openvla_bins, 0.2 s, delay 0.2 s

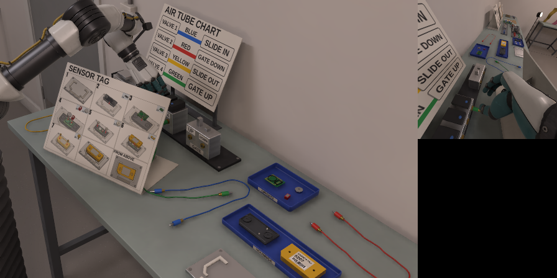R -166 -164 1726, 29 62 73, 57 51 -65, 27, tips 15 26 125, 23 68 126, 6 68 125, -10 40 66, -21 39 59. Base. Camera 1858, 4 -84 -54

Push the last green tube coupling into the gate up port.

128 128 127 129 128 128 71 128 128 128 128 128 128 128 128 128 128 128 128 128 128 128 141 127 116
